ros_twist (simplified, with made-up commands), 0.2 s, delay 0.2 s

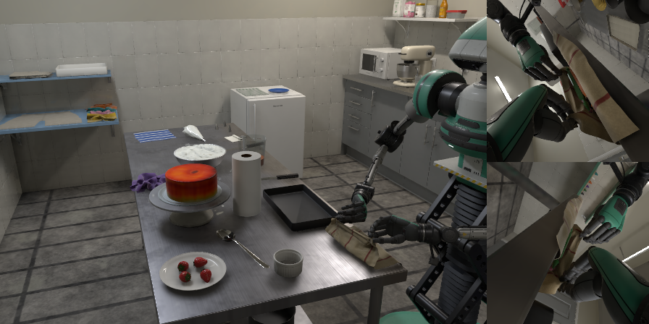R 479 -99 897, 99 11 -7, -11 99 0, 0, tips 13 38 125, 21 50 125, 4 50 126, -13 47 122, -28 49 109. L 457 65 902, 100 5 -7, -5 100 0, 0, tips 15 -42 122, 21 -57 125, 4 -56 124, -12 -53 122, -27 -56 110. Base. Camera 1228 1047 1594, -31 -89 -34, -94 33 -1

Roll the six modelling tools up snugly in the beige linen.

right_twist: {linear: {x: -0.009, y: -0.003, z: -0.008}, angular: {x: 0.03, y: -0.27, z: 0.01}}
right_gripper: {position: 0.000}
right_thumb: {thumb_x: 0.000, thumb_y: 0.000, thumb_z: 0.000}
right_index: {index_x: 0.000, index_y: 0.000, index_z: 0.000}
right_middle: {middle_x: 0.000, middle_y: 0.000, middle_z: 0.000}
right_ring: {ring_x: 0.000, ring_y: 0.000, ring_z: 0.000}
right_little: {little_x: 0.000, little_y: 0.000, little_z: 0.000}
left_twist: {linear: {x: -0.011, y: -0.001, z: -0.010}, angular: {x: 0.03, y: -0.26, z: -0.01}}
left_gripper: {position: 0.000}
left_thumb: {thumb_x: 0.000, thumb_y: 0.000, thumb_z: 0.000}
left_index: {index_x: 0.000, index_y: 0.000, index_z: 0.000}
left_middle: {middle_x: 0.000, middle_y: 0.000, middle_z: 0.000}
left_ring: {ring_x: 0.000, ring_y: 0.000, ring_z: 0.000}
left_little: {little_x: 0.000, little_y: 0.000, little_z: 0.000}
cmd_vel: {linear: {x: 0.000, y: 0.000}, angular: {z: 0.00}}
